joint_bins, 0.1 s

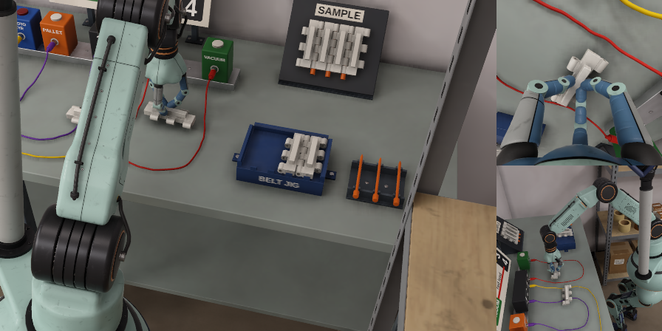R joints -53 38 85 -9 54 15, 320 452 41, -2 -1 -100, 73 68 -3, 7, tips 0 -15 146, 6 7 143, -6 7 143. Torso joints 237. Base. Camera -173 -670 1054, 39 60 -70, 86 -51 4

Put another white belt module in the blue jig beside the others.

128 124 126 128 134 115 0 128 128 128 126 128 127 129 128 127 128 128 128 128
